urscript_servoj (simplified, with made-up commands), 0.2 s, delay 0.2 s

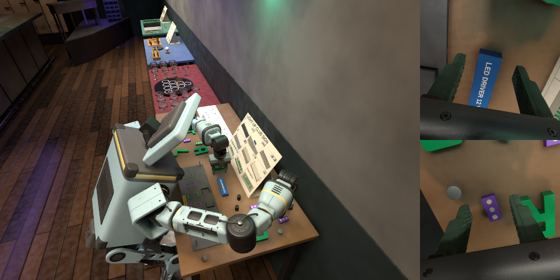R joints 137 53 -105 81 100 -90 38, 575 -390 89, -1 0 -100, 20 98 -1, 46. L joints 122 9 -85 95 93 -95 -17, 455 -30 72, -1 0 -100, 97 -23 -1, 57. Torso joints 359. Base. Camera 30 -829 1018, 33 71 -62, 90 -44 -2
right: servoj([2.3824, 0.9267, -1.8276, 1.4159, 1.7416, -1.5771, 0.6641])
right: rq_move(148)
left: servoj([2.1324, 0.1529, -1.4832, 1.6518, 1.6154, -1.6629, -0.2986])
left: rq_move(122)
set_torso([0.359])
set_base([0.000, 0.000, 0.0000])

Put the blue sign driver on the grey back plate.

right: servoj([2.3842, 0.9275, -1.8276, 1.4203, 1.7408, -1.5780, 0.6676])
left: servoj([2.1326, 0.1555, -1.4825, 1.6567, 1.6152, -1.6624, -0.2964])
set_base([0.006, -0.010, -0.0051])
